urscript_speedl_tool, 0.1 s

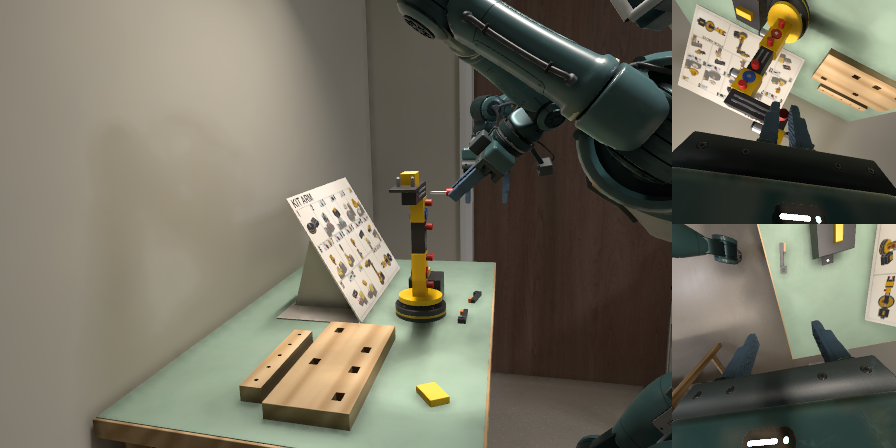R 350 183 1218, 0 100 0, -95 0 31, 74. L 217 126 944, -62 68 39, -29 26 -92, 14. Base. Camera 1164, -1 18 98, 100 5 0

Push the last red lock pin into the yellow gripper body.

speedl(in_tool([0.000, 0.000, 0.000, 0.00, 0.00, 0.00]), a=5) # right
rq_move(84) # right
speedl(in_tool([-0.005, -0.003, 0.003, 0.01, -0.05, 0.03]), a=5) # left
rq_move(255) # left
set_base([0.000, 0.000, 0.00])
